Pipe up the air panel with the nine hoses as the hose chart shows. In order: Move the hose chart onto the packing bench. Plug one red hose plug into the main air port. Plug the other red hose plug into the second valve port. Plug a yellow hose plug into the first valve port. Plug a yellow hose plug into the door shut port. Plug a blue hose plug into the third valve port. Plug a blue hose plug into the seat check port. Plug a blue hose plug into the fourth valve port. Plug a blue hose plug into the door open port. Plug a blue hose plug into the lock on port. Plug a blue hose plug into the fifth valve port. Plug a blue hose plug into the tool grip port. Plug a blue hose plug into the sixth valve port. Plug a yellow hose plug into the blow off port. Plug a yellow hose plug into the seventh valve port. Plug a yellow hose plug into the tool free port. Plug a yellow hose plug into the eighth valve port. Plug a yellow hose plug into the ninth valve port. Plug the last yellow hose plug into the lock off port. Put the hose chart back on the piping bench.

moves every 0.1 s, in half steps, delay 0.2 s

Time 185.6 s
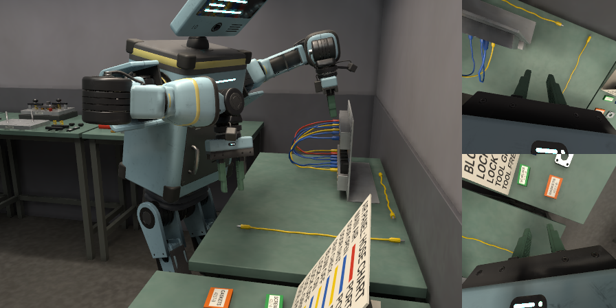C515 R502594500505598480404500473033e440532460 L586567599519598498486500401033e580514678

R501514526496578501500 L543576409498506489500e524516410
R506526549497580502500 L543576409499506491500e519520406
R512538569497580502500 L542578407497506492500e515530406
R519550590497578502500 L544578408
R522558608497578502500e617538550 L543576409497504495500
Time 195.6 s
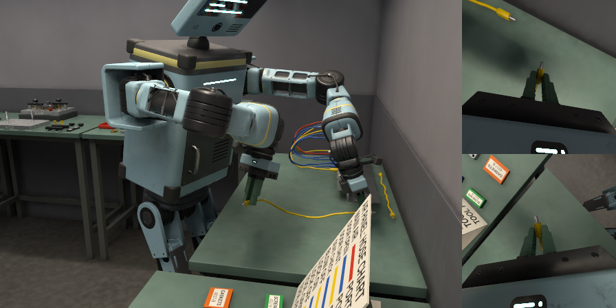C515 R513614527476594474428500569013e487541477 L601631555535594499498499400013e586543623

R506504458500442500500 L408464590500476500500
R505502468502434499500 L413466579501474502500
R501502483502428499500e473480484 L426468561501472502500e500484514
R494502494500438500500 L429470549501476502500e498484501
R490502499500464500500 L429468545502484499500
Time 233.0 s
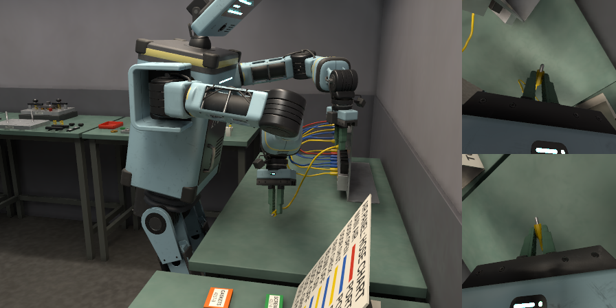C515 R533629546497593462414516548013e532545499 L588589585501600500531500405013e569527663

R559486581499430478500 L483500631502520502500
R560482593503428477500 L486498626500520502500
R558480602507426476500 L489498622500522502500e446504607
R553480609511426475500 L489496613502522502500
R550480614515426476500e505480530 L490494603502522502500
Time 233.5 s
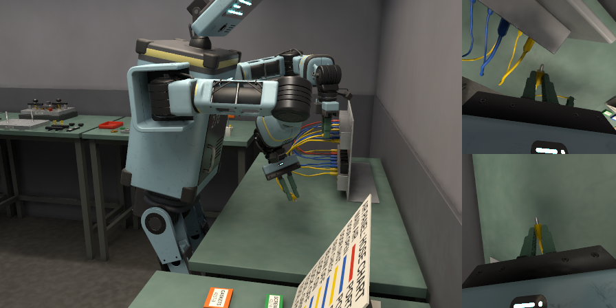C515 R550625566537588470407535488013e539539517 L583588620501600500513500401013e560528697

R547480617517426478500e502484518 L494494590500522500500
R543482615520426481500e498494502 L497496579500520500500
R538486604525426484500 L502500565502520502500
R534494589527428486500e494544454 L510508551502520502500
R543514564526444490500e490584445 L525524529500516500500
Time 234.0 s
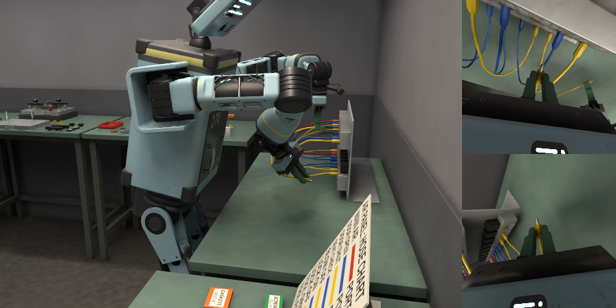C515 R565620600562576521449558437013e540535524 L581586650501600499490499401013e545530718

R553530543523464493500e484602456 L541536507500510500500
R555536526516482496500e485590479 L544538496500506500500
R546536514508494498500e489568498 L539534493
R526522506e494538501 L521520495
R508506500e496514501 L508506498
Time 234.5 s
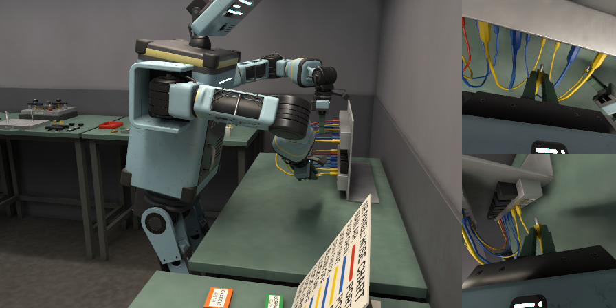C515 R577624617550563560485574435013e538553516 L588593656500600500477500403013e544533719

Re498502498
hold
hold
hold
R514506524e501518520 L515498495
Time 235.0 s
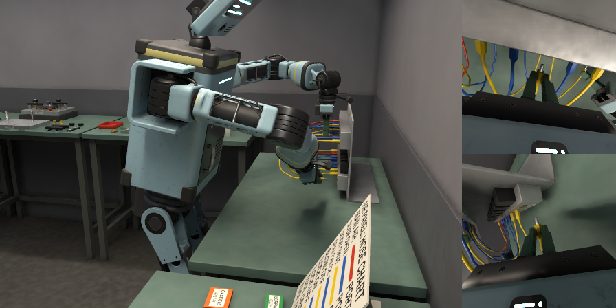C515 R581626617550562561485575436013e537558516 L591595656501600499477500403013e546533718

R525510548e501536541 L533498491
R528514559e502536555 L539500491
R528512553e503522557 L533500492
R528508541e503506551 L520498496
R524506525e504498538
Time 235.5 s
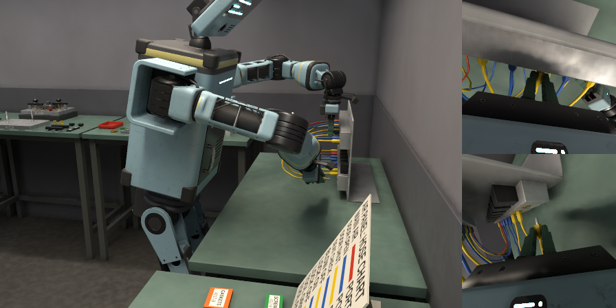C515 R585629625550562561485575436013e537563524 L597596654500600500477500403013e549533714

R525504511e503496522
R526502498
R525502492
R523500493
R516500496
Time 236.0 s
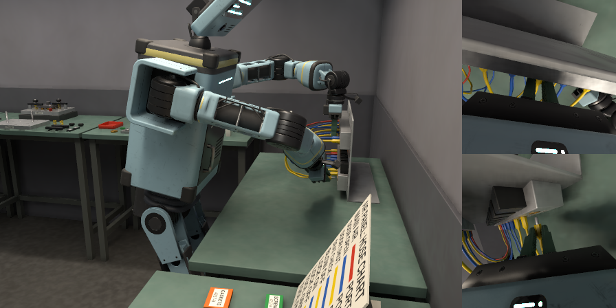C515 R592630631550562561485575436013e538563533 L599595654500600500477500403013e550533713

hold
hold
hold
R525502484496506499500 L517496494499500494500
R539502473493510495500 L529496491498500490500
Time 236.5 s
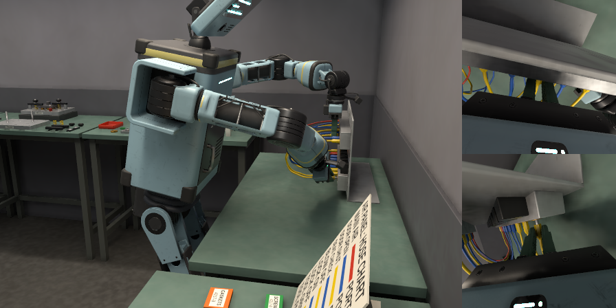C515 R594629631550561561486576436013e539562534 L599595654500600500477500403013e550533713

R539504473493510495500 L532496489
R537504475 L532496489496500493500
R541502472 L529494491499500494500
R537502473 L531494493
L531494493
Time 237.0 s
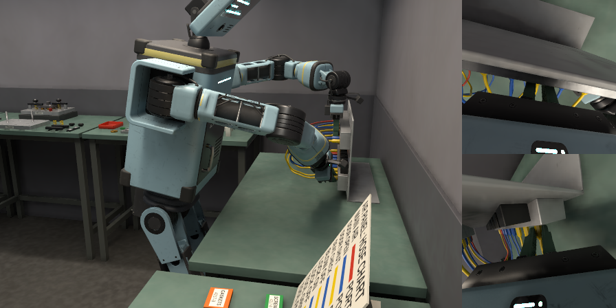C515 R597629630551562560485574435013e539561535 L601595654502600499477499403013e551533712

R535502474
hold
hold
R514502489500504500500 L512498497499500496500
R496502501502500502500 L496500501500500502500
R493502504502500502500 L494500501
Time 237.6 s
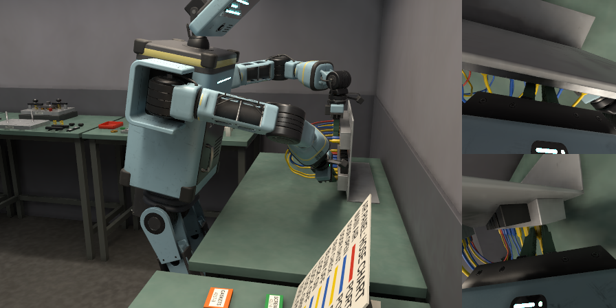C515 R597629630550562560485574435013e539560535 L601595654501600500477500403013e552533711

R493502504
hold
hold
R494502501500498502520 L496500499500500502520
hold
